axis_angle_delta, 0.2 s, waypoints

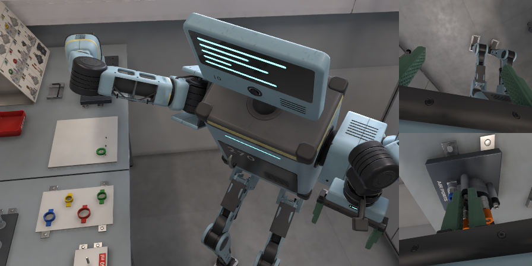R 47 -747 84, -15 -15 -98, 71 -70 0, 9. L 319 292 244, 0 0 -100, 0 -100 0, 110. Base. Camera 909 260 951, -65 -38 -66, -53 85 3

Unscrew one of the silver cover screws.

right position: -0.3 0.1 0.0; rotation: 0.00 0.00 1.00 24.4; gripper: 0.0
left position: 0.0 0.0 0.0
base: 0.0 0.0 0.0
